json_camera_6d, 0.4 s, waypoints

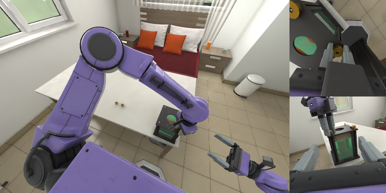R 330 228 462, -77 -51 37, 63 -60 49, 94. L 182 175 511, 1 63 78, 22 76 -62, 24. Base. Camera 691, 0 -63 -78
{"right": {"position": [0.330, 0.228, 0.462], "rotation": [0.028, -0.613, -0.789, 0.634, -0.600, 0.489], "gripper": 0.094}, "left": {"position": [0.182, 0.175, 0.511], "rotation": [0.976, -0.176, 0.131, 0.219, 0.756, -0.617], "gripper": 0.024}, "base": [0.000, 0.000, 0.000]}

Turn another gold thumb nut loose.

{"right": {"position": [0.330, 0.229, 0.461], "rotation": [0.028, -0.613, -0.790, 0.634, -0.600, 0.488], "gripper": 0.094}, "left": {"position": [0.182, 0.175, 0.510], "rotation": [0.978, -0.170, 0.117, 0.206, 0.758, -0.619], "gripper": 0.039}, "base": [0.001, 0.000, 0.000]}
